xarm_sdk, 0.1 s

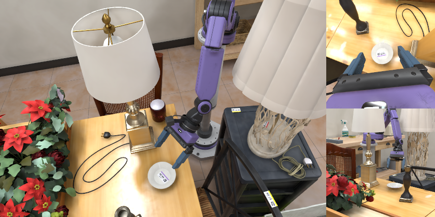R 149 -621 140, -23 -67 -71, -95 32 0, 94. Camera 402 -898 847, -42 48 -77, 81 58 -8
arm.set_servo_cartesian([149.5, -621.4, 139.6, 179.7, -44.9, -108.1])
arm.set_gripper_position(850)

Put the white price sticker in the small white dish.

finish()
